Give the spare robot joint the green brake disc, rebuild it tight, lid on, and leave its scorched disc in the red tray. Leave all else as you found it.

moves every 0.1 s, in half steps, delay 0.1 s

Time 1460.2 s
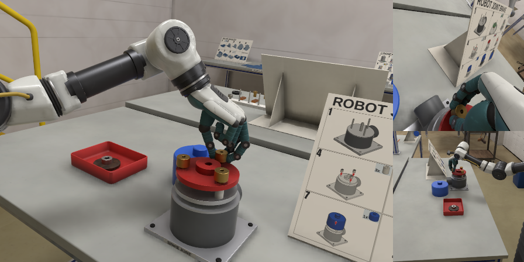C520 R516559390500600502599501484011t513534623i524555623m507565625r490543556l478541551e418534364

R498494478498532500500
Rt510539479i497492496
Rt511540478i497488494m498476489
hold
hold
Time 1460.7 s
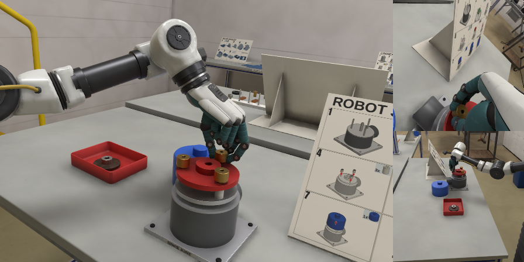C520 R516559390500600502594501465010t509534623i523553623m509566625r490543556l478541551e418531369

R498492478496516500500
R498492478496526500500
R496492478498530500500
R496492476498530500500
R496492476498530500500
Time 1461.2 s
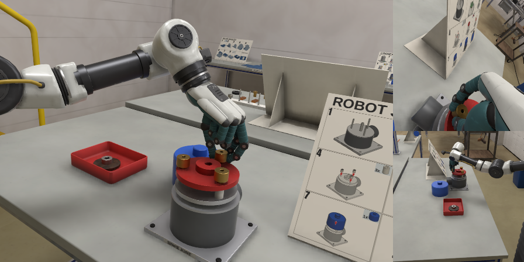C520 R516559390500600502589501454009t508535622i524552622m512566625r490543556l478541551e418528372

R496492476496530500500
R494492477496522500500
hold
R493492475
hold
